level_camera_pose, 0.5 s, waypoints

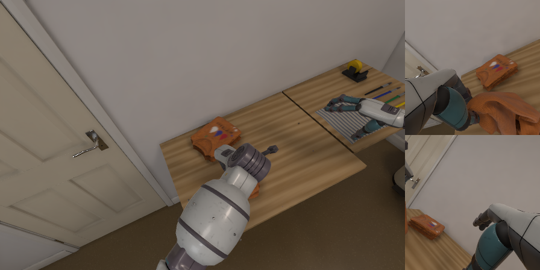R 419 631 514, -39 82 42, -56 -57 60, 119, tips 21 -14 152, 30 130 154, 6 130 154. L -10 697 393, -1 100 2, 61 3 -79, 0, tips 22 -43 154, 30 -62 155, 11 -61 155. Base. Camera 1734, -13 77 63, 99 16 0
R605658378461582542444443560119t500500500i500500500m500500500 L497674348499600502561503421000t500500500i500500500m500500500 B500500500

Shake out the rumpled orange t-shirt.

L500652349494599510557511419000t504460482i497527487m496513493
